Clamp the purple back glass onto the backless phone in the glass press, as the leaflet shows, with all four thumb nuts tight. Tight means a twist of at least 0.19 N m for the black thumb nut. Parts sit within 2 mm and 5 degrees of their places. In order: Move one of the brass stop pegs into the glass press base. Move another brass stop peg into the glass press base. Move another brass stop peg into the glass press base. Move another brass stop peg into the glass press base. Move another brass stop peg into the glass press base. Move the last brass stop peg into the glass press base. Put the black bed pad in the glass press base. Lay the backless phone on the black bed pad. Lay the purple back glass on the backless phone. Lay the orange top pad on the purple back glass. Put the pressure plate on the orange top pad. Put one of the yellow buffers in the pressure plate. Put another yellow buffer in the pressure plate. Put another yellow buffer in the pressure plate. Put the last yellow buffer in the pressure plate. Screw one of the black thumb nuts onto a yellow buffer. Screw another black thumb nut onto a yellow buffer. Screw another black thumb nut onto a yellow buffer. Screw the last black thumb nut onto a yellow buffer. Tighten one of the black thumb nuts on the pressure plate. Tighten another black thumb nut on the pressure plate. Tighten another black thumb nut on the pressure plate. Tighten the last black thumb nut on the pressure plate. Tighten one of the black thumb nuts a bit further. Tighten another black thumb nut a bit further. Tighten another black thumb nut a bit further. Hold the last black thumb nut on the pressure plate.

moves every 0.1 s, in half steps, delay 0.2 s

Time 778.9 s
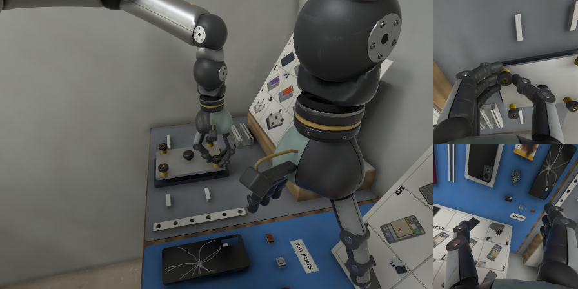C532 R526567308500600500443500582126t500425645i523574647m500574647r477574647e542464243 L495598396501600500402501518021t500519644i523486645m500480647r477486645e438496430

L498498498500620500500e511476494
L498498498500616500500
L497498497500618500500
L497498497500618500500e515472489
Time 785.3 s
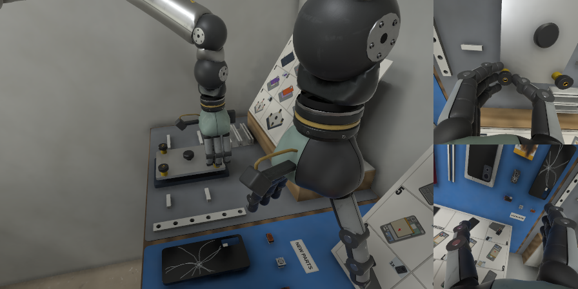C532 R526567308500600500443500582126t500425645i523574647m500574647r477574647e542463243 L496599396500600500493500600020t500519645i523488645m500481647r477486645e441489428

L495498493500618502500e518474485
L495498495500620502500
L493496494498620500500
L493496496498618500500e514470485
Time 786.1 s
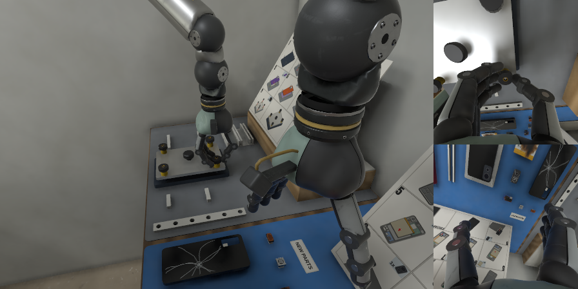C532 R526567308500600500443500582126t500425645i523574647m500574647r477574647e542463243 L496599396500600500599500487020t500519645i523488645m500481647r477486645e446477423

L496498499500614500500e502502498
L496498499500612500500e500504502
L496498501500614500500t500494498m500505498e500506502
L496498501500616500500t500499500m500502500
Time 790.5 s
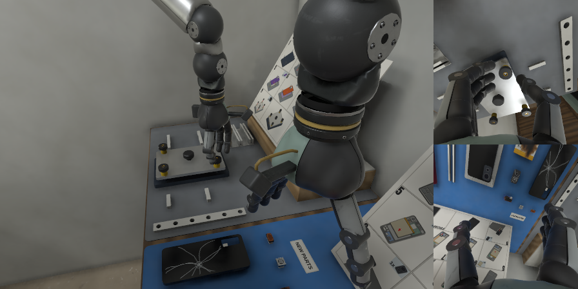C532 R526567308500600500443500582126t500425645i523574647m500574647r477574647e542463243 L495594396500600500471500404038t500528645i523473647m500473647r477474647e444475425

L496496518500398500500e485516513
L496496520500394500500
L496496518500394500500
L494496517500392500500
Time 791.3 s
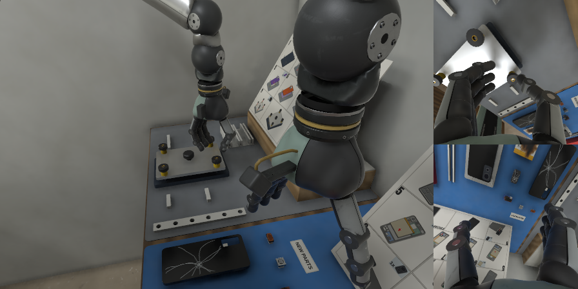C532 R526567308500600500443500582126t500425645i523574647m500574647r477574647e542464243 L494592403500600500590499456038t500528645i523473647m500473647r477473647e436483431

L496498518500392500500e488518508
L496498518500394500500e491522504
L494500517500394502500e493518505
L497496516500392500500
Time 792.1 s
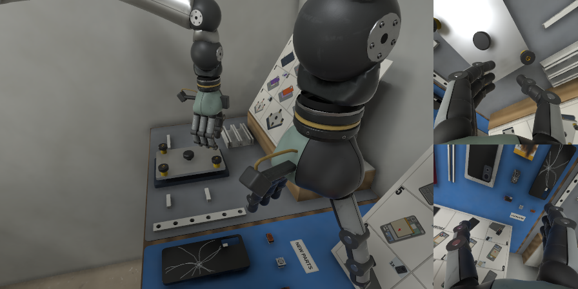C532 R525567308500600500443500582126t500425645i523574647m500574647r477574647e542464243 L493591410500600500548500588038t500528645i523473647m500473647r477473647e430491434

L497496516500392500500e500500502
Re501502504 L497498516500392500500e498504502
L495498515500394500500e498498502
L494500517500392500500e497506503
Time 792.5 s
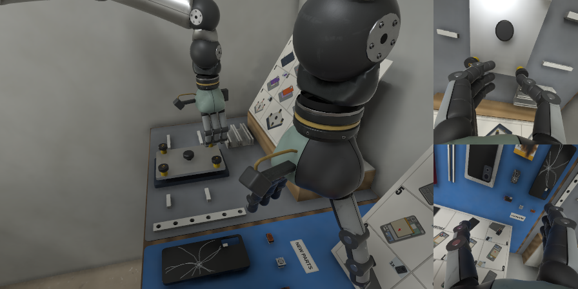C532 R525567308500600500443500582126t500425645i523574647m500574647r477574647e542464243 L492591414500600500468500595038t500528645i523473647m500473647r477473647e428492435

L494498517500392500500e495508503
L495500515500392500500e500498502
L497498516500392500500e500502502
Re499496504 L495498515500392500500e494514501
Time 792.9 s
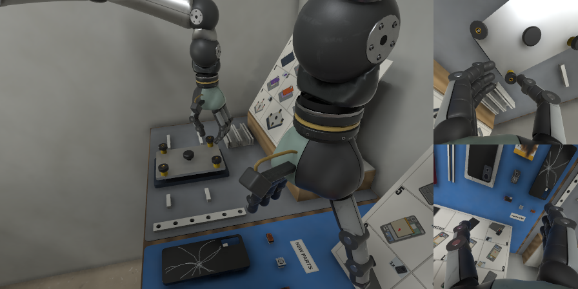C532 R525567308500600500443500582126t500425645i523574647m500574647r477574647e542464243 L492592418500600500405500532038t500528645i523473647m500473647r477473647e426492436

L495498515500404500500e491516502
L495502511500430500500e500512500
L497508505500458500500
hold
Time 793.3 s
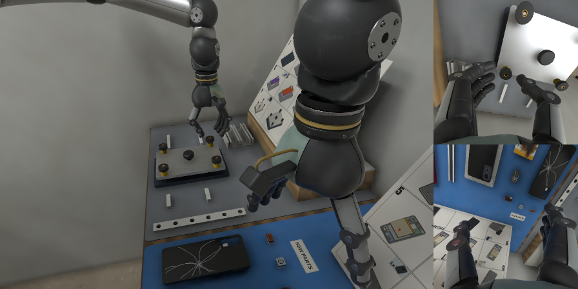C532 R526567308500600500443500582126t500425645i523574647m500574647r477574647e541463243 L491591422500600500410500456038t500528645i523473647m500473647r477473647e424494437

L498500500502496500500
hold
hold
L496506499500480498500
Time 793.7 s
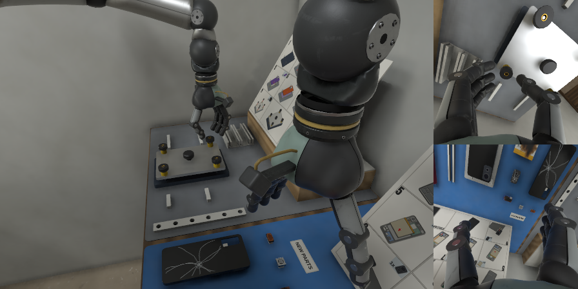C532 R525567308500600500443500582126t500425645i523574647m500574647r477574647e542463244 L491593423500600500420500440038t500528645i523473647m500473647r477473647e424495437

L496514499498462498500t500499500i500501500m500502500r500501500
L496518499498454498500t500497500i500502500m500501500r500502500
L498518502500456500500t500499500
L498514500500474500500i500501500r500501500
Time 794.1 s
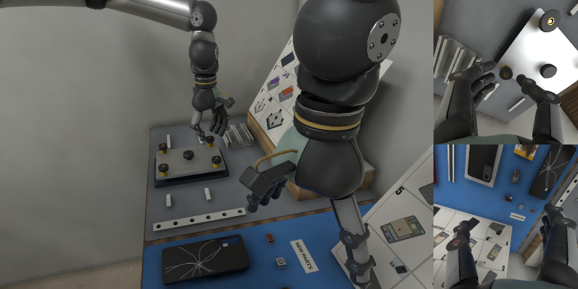C532 R525567308500600500443500582126t500425645i523574647m500574647r477574647e542463243 L491594423500600500429500429038t500528645i523473647m500473647r477473647e423497437

L500506498t500497500i500502500m500503500r500502500
L498502498t500499500m500501500
Lt500496500i500505500m500504500r500505500
Lt500496500i500505500m500507500r500505500
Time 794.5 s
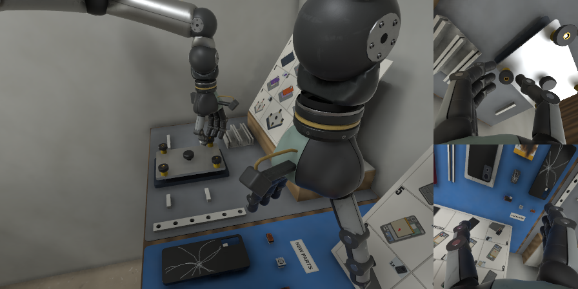C532 R526567308500600500443500582126t500425645i523574647m500574647r477574647e542463243 L491597423501600500446500416035t500527645i523475647m500474646r477475647e423500437

Lt500496500i500505500m500505500r500505500
Lt500496500i500505500m500505500r500505500
Lt500496500i500505500m500505500r500505500
Lt500500501i500501500m500501500r500501500
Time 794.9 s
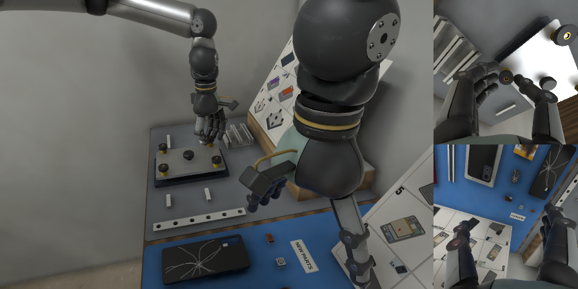C532 R525567308500600500443500582126t500425645i523574647m500574647r477574647e542463243 L491598423501600500445500416025t500523645i523480647m500480647r477480647e423500437

Lt500497499i500501499m500501499r500501499
Lt500493498i500502499m500503499r500501499
L498498500500506500500t500491496i500503498m500504498r500503498
L498498500502548500500r500502499
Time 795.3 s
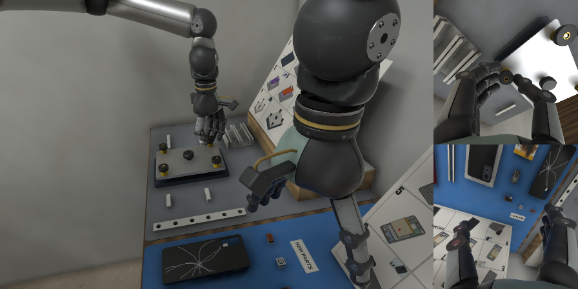C532 R525567308500600500443500582126t500425645i523574647m500574647r477574647e542463243 L491597423501600500445500416023t500522645i523483646m500481647r477483646e423500437

L500498500502592500500t500491497i500503499m500506498r500503499e515480497
L500496500500614500500t500492498r500502500
L500496500500618500500t500493498
L500498500500618500500m500507498e509480496
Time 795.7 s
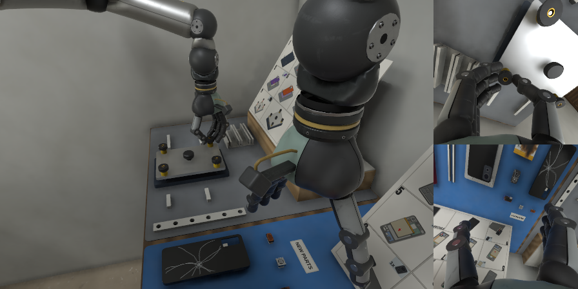C532 R525567308500600500443500582126t500425645i523574647m500574647r477574647e542463243 L490598423500600500414500449020t500519644i523486645m500481646r477486645e424498436

L500496498498618500500r500501500
L500498498498618500500e515474495
L500498498500620500500
L501496496500618498500
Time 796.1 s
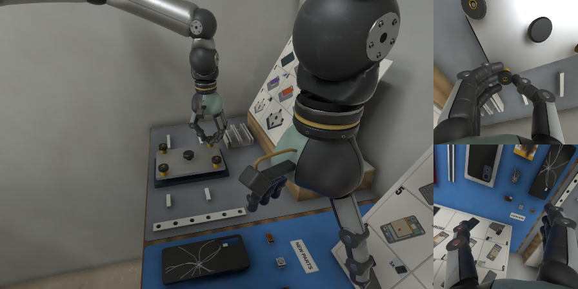C532 R525567308500600500443500582126t500425645i523574647m500574647r477574647e542463243 L490598423500600499406500535020t500519644i523487645m500481646r477487645e425493436

L499498496500618500500e516478493
L498498498500616500500
L498498498500618500500
L497498495500618500500e519472490
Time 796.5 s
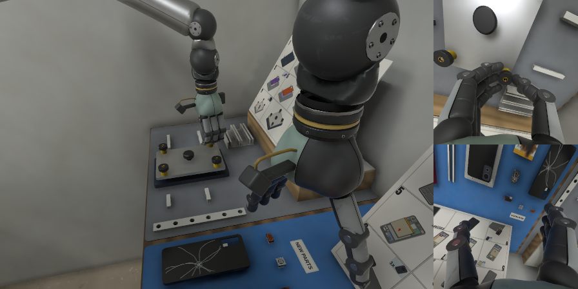C532 R525567308500600500443500582126t500425645i523574647m500574647r477574647e541463243 L491598423500600500468500595020t500519644i523487645m500481646r477488645e428488435

L497498497500618500500
L497498497500618500500
L497498497500618500500e507492495
L494498499500618500500e500504500
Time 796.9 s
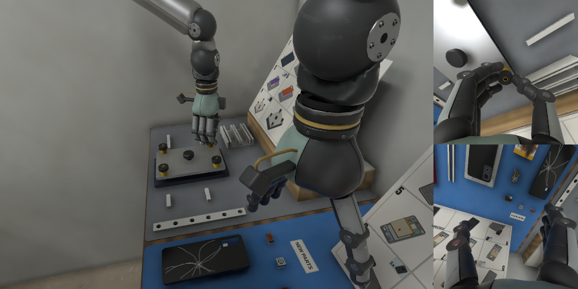C532 R526567308500600500443500582126t500425645i523574647m500574647r477574647e542463243 L491598423499600500553501585020t500519644i523487645m500481646r477488645e431482433

L494498499500618500500
L496498499500618500500e504504499
L496498501500616500500
L496498501500618500500e500502500
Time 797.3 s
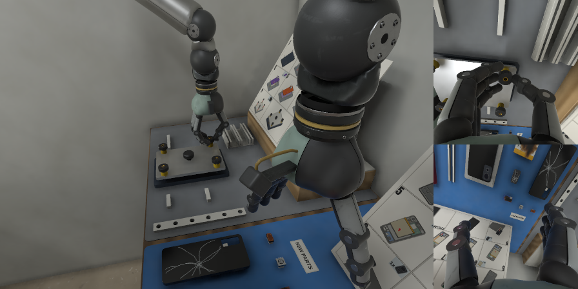C532 R526567308500600500443500582126t500425645i523574647m500574647r477574647e541463243 L491598422500600500599500512020t500519644i523487645m500481646r477488645e432480433

L496498501500618500500i500501500m500507498
L495498503500616500500e500502500
L495498503500616498500t500494498m500506499
L497498503500614498500t500498499i500499500m500502499
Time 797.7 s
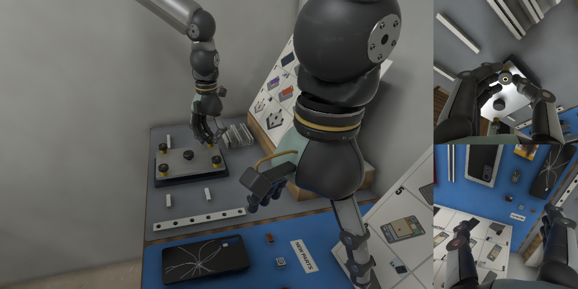C532 R526567308500600500443500582126t500425645i523574647m500574647r477574647e541463243 L491598422500600500573500431020t500519644i523488645m500481646r477488645e432480433

L497496503502606500500t500501500m500499500
L498498502502528500500r500499500e497512503
L498498502500436500500i500498500m500499500r500498500e478548518
L496498501500392500500t500501500i500498500m500499500
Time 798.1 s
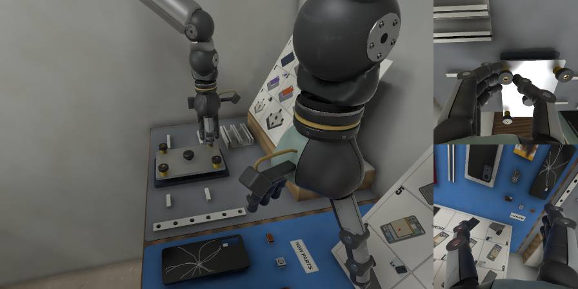C532 R525567308500600500443500582126t500425645i523574647m500574647r477574647e541463243 L491598423500600501506501400023t500521645i523487645m500480646r477488645e433477432

L496498501500384500500t500502500i500496500m500497500r500496500
L498498500500382500500t500503499i500496500m500496500r500496500
L498500500500380500500t500503499m500497500
L498500498502384500500m500499500
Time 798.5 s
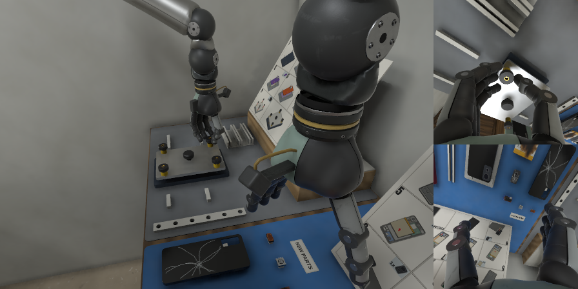C532 R525567308500600500443500582126t500425645i523574647m500574647r477574647e541463243 L490597423500600500575500433027t500524645i523485645m500478646r477485645e428486435

L498498498502384500500t500501500i500496501r500495501e500520500
L498498498500382500500i500495501r500495501
L498498498500382500500t500500501i500495501r500495501
L498498498500382500500i500496501e498516500
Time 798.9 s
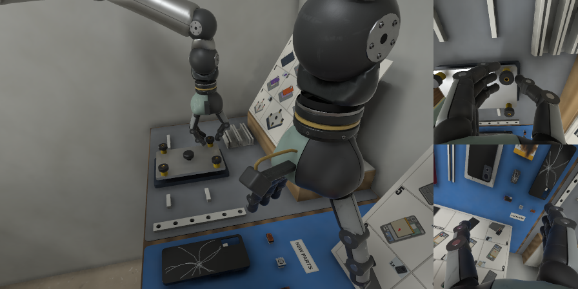C532 R525567308500600500443500582126t500425645i523574647m500574647r477574647e541463243 L490598423499600501600501504031t500526644i523482645m500476646r477482645e427491436

L498498498500382500500r500498501
L500498498500384500500r500498501
L500500498500382500500
L500498500500382500500
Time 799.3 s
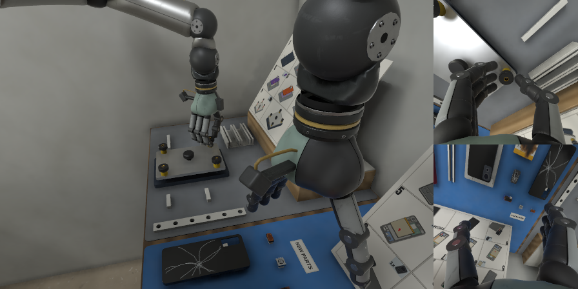C532 R525567308500600500443500582126t500425645i523574647m500574647r477574647e541463243 L490597422499600500551500586031t500526645i523477646m500476646r477477646e425495436

L498498500500382500500e504502499
L498500500500382500500
L500498498500382500500e502500498
L498498498500384500500
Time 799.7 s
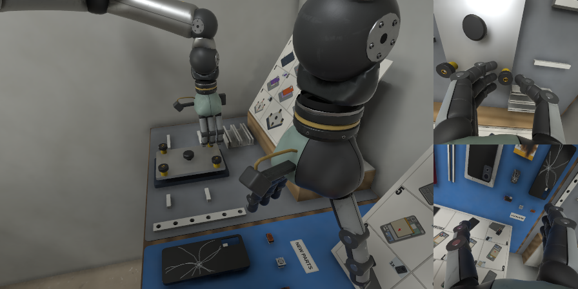C532 R525567308500600500443500582126t500425645i523574647m500574647r477574647e541463243 L491598423500600499465500594031t500526645i523477646m500476646r477476647e424499436

L500498500500384500500e502496498
L498500500500384500500
L500496500500384500500e504498499
L496500499500382500500e504500499
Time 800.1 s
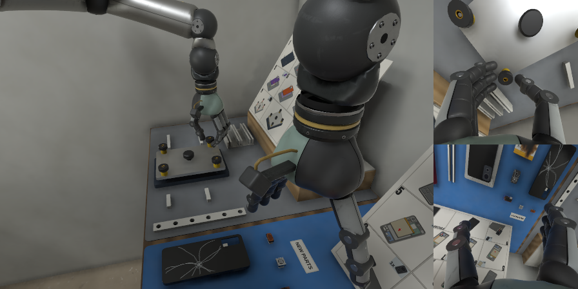C532 R525567308500600500443500582126t500425645i523574647m500574647r477574647e542463243 L491598423500600499405500532031t500526645i523477646m500476646r477476647e424499436

L500496500500382500500t500498500i500501500m500501500r500502500
L497498497500382500500t500495500i500504500m500505500r500505500e496514499
L496498499500390500500
L496498499500426500500t500495500i500504500m500505500r500505500
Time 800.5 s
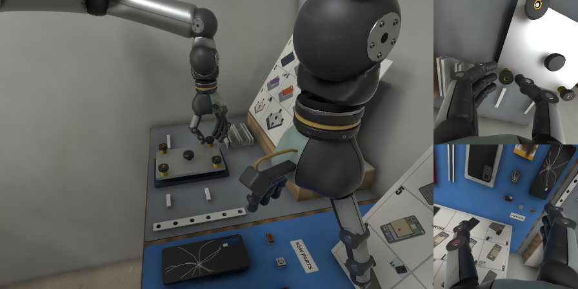C532 R525567308500600500443500582126t500425645i523574647m500574647r477574647e542463243 L491597423500600499415500447030t500525645i523477646m500477646r477477647e423500436

Lt500495500i500504500m500505500r500505500
Lt500499500i500504500m500501500
Lt500498499i500499500r500501499
L500500500500506500500t500495498i500500499m500503499r500501499
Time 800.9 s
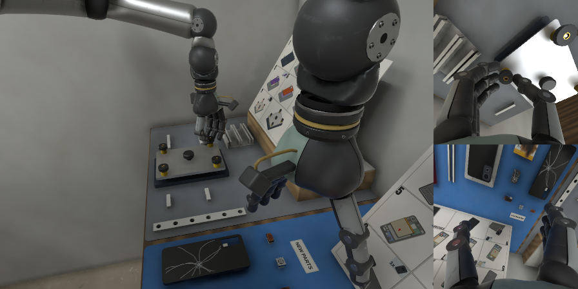C532 R525567308500600500443500582126t500425645i523574647m500574647r477574647e542463243 L490597423501600500446500416022t500521645i523482646m500481647r477483647e422502437

L500502500502544500500t500491497i500501499m500505498r500502499
L502504500502588500500t500490497i500503499m500506498r500503499e513488497
L502502500500610500500r500503499
L502500500500616500500i500502500
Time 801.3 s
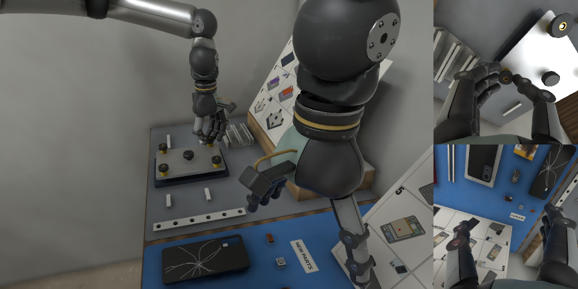C532 R525567308500600500443500582126t500425645i523574647m500574647r477574647e542463243 L490598423500600500428500431021t500520645i523483645m500481646r477485646e423502436

L502500498500616500500e513478497
L502500498500618498500
L502500498500618498500
L500500498500618500500e511480496
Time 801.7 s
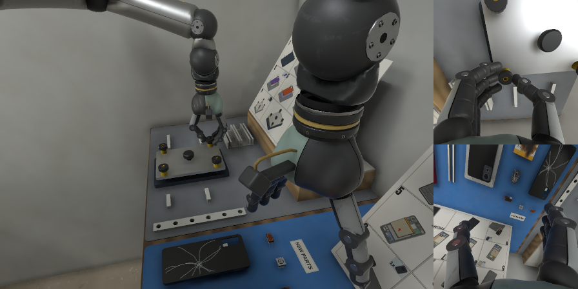C532 R525567308500600500443500582126t500425645i523574647m500574647r477574647e542463243 L491598423500600500401500510020t500520645i523485645m500481646r477487645e425498436

L500500498500616500500
L500500498500616500500e515476495
L501500496500618500500m500507498
L498500498500618500500
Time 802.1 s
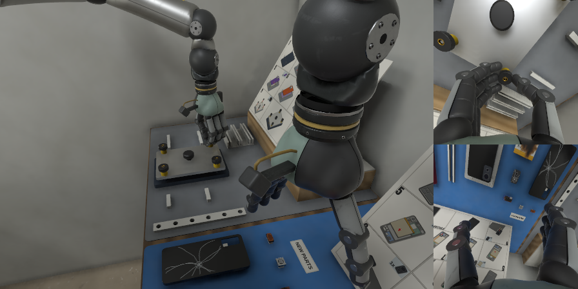C532 R525567308500600500443500582126t500425645i523574647m500574647r477574647e541463243 L491598423500600500435500576020t500519645i523485645m500481646r477487645e426493436

L498500498500618500500
L497500497500616500500i500501500m500508498r500501500e516476491
L497500497500616500500
L496500499500616500500
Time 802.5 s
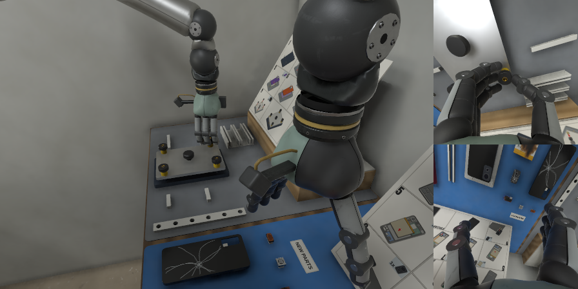C532 R525567308500600500443500582126t500425645i523574647m500574647r477574647e542463243 L491598423500600500529500596020t500518645i523485645m500480646r477487645e428488435

L496500499500616500500
L494502499500616500500e511492494
L496502501500616500500e507502497
L496500501500616500500
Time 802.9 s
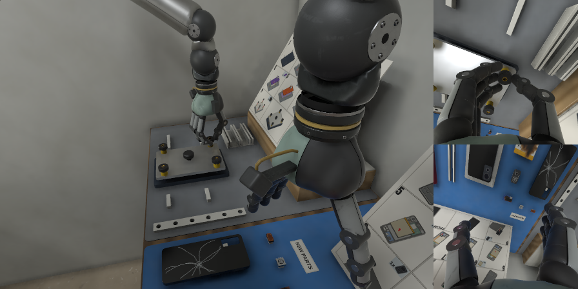C532 R526567308500600500443500582126t500425645i523574647m500574647r477574647e541463243 L491598423500600500592500539020t500518645i523486645m500480647r477488645e430483434

L496500501500616500500e504504499
L495500503502616500500
L495500503502616500500e502502498
L497500503500616500500t500493498m500507498
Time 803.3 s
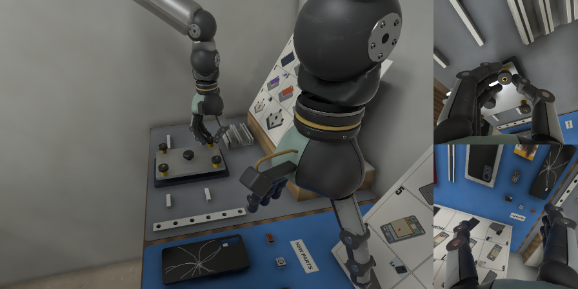C532 R526567308500600500443500582126t500425645i523574647m500574647r477574647e542463243 L491598422500600499589500454020t500519645i523486645m500480647r477488645e431482433

L497500505500616500500t500497499m500502499
L499500506500604500500t500500499m500499500
L499500504500528500500t500500499i500499500r500499500e495516505
L497500503500438498500t500500499i500498500m500498500r500498500
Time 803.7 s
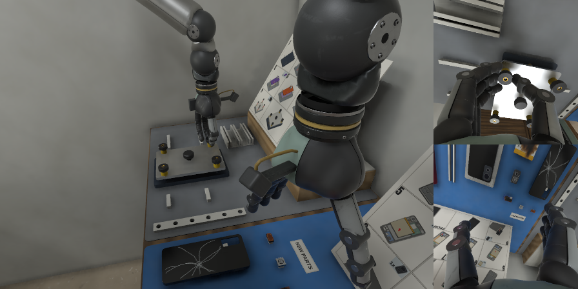C532 R525567308500600500443500582126t500425645i523574647m500574647r477574647e541463243 L490598422499600500522500402021t500520645i523486645m500481646r477488645e432480432

L495500503500392498500t500501500
L498498502500382500500t500502500i500496500m500497500r500496500
L498500500500382500500t500504500i500494500m500496500r500492500
L498500500502380500500t500504500i500493501m500497500r500492501
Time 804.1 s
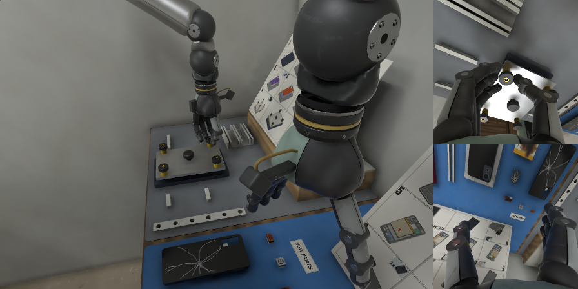C532 R525567308500600500443500582126t500425645i523574647m500574647r477574647e541463243 L490598423500600500561500421026t500522645i523484645m500479646r477486645e429484434

L498498500500384500500m500499500r500493501
L498498498500382500500t500501500i500496501r500496501e496520501
L497500497500382500500e502512500
L498500498500384500500r500498501
